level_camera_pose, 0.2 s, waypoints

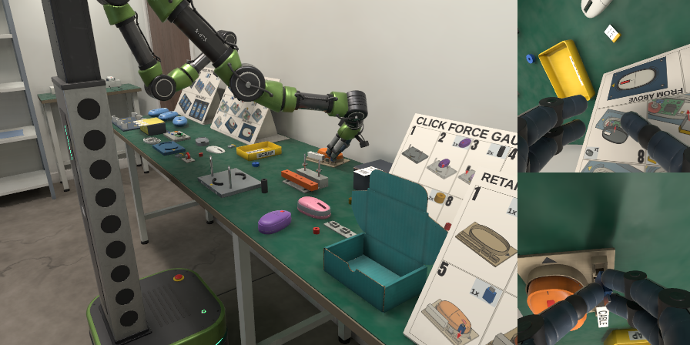R 244 462 1383, -40 86 33, -70 -6 -71, 0, tips 0 -9 145, 12 7 147, -12 8 146. L -102 301 1763, 18 87 -46, 2 46 89, 28, tips 0 23 145, 12 -22 146, -12 -22 146. Base. Camera 505, -2 35 94, 100 5 0
R561615596460586533430494429000t500500500i500500500m500500500 L475575691518587454502546589028t500500500i500500500m500500500 B500500500

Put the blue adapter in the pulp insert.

R561615593460586533429494430000t500505498i500498499m500494497 B500500507
